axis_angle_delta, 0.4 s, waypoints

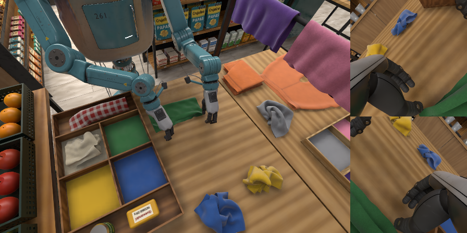R 606 39 781, 1 0 -100, 98 17 1, 31, tips 15 24 125, 21 69 126, 4 70 125. L 614 238 783, 0 0 -100, -99 14 0, 30, tips 15 -24 124, 21 -69 126, 4 -70 126. Base. Camera 889 -71 1379, -47 26 -85, 42 91 4

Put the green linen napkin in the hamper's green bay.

right position: -1.0 0.0 6.2; gripper: 3.1; thumb: 0.0 0.0 0.0; index: 0.0 0.0 -0.1; middle: 0.0 0.0 0.0
left position: -1.2 0.0 5.9; rotation: 0.24 -0.83 0.50 0.1; gripper: 3.1; thumb: 0.0 0.0 0.0; index: 0.0 -0.1 0.0; middle: 0.0 0.0 0.0
base: 0.0 0.0 0.0
